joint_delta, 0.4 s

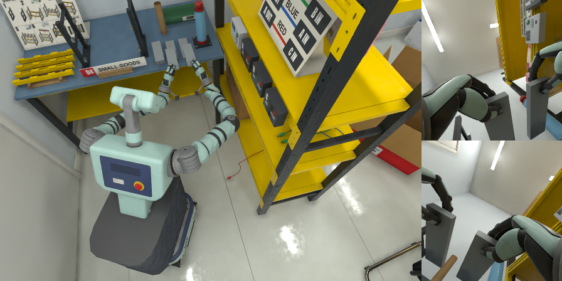R joints 96 54 -71 71 55 65 -6, 784 -84 865, 65 76 10, -8 -6 100, 9, tips 13 28 104, 19 49 105, 3 50 105. L joints 75 28 -41 94 80 56 -93, 732 11 864, 98 -16 12, 13 7 -99, 8, tips 13 -28 104, 18 -50 106, 2 -48 105. Torso joints 8. Base. Camera -227 -479 1829, 48 16 -86, 23 -97 -5

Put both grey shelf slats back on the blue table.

R519420488371457533533491t501518494i498487494m500494497 L527515480415440505605492t499481493i499511496m501508496 B500500500
